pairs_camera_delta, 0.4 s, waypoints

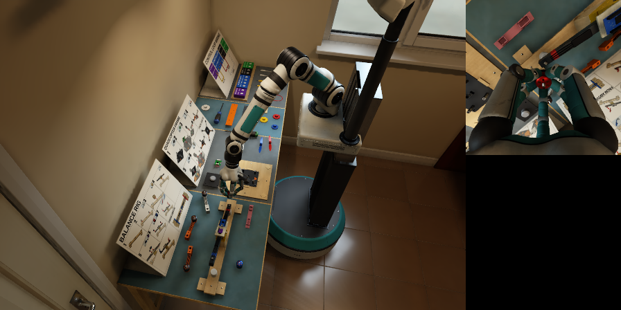R -14 175 1482, -7 86 50, -98 -15 13, 20, tips 0 -18 146, 18 -6 147, 11 15 146, -10 14 146, -17 -6 145. Base. Camera 1378, 1 -65 -76

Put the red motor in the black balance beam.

position x=-2 y=+11 z=-1 rotation rx=-0.3 ry=-0.1 rz=+0.1 grip=-1 thumb thumb_x=+0 thumb_y=+28 thumb_z=-19 index index_x=-38 index_y=+15 index_z=-32 middle middle_x=-20 middle_y=-34 middle_z=-31 ring ring_x=+24 ring_y=-32 ring_z=-31 little little_x=+34 little_y=+10 little_z=-28 | base forward=+0 left=+0 turn_left=+0.0
